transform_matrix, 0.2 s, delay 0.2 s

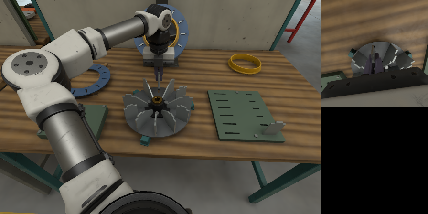R 762 -152 104, 0 0 -100, -29 -96 0, 5. Base. Camera 247 -21 499, 66 -18 -73, -26 -97 0
matrix: 0.956 -0.294 0.004 0.762 -0.294 -0.956 0.002 -0.152 0.003 -0.003 -1.000 0.104; gripper: 0.005
base: 0.000 0.000 0.000

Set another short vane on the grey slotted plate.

matrix: 0.956 -0.294 0.004 0.762 -0.294 -0.956 0.001 -0.151 0.003 -0.002 -1.000 0.085; gripper: 0.000
